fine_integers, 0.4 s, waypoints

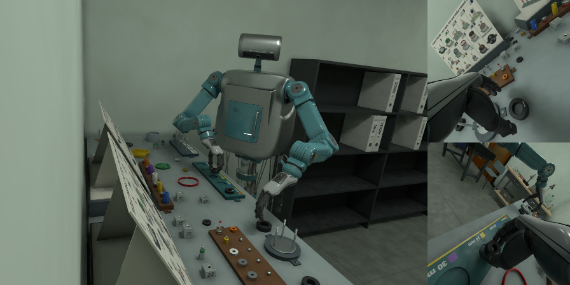R 363 26 56, 0 0 -100, 25 97 0, 29, tips 16 23 124, 23 67 125, 6 66 125. L 567 407 69, 0 0 -100, -97 25 0, 76, tips 15 -1 125, 24 -92 126, 7 -92 125. Base. Camera 1376 740 514, -78 -57 -26, -61 79 10
36289,2595,5622,3881,31161,41,2857,1593,2313,12433,2336,6723,12531,620,6616,12493,56676,40694,6885,19217,-24805,-5,7596,1485,-119,12459,2365,-9222,12579,664,-9208,12546,0,0,0

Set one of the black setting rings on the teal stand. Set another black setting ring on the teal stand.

36289,2595,4822,3881,31162,42,1419,1691,3997,12038,2315,5853,12337,613,5868,12242,56443,40012,5685,19226,-24812,-3,6854,1485,-519,12459,2365,-8922,12579,664,-8708,12546,-6,8,0
